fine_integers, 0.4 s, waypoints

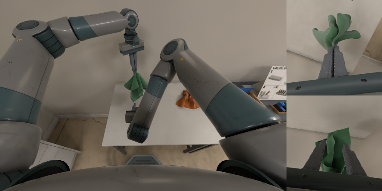R 464 27 183, 83 2 -56, -2 100 0, 45. L 647 57 328, -7 -3 -100, -52 86 1, 3. Base. Head 0 52. Camera 132 1 715, 61 0 -79, 0 -100 0
46385,2717,18284,-209,21658,123,4547,64687,5742,32761,8263,-29574,173,299,0,0,0,-11,9072

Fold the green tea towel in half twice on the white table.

46258,1670,18142,-205,21272,115,4547,65059,6010,34039,12045,-28447,301,201,6,4,0,1,9071
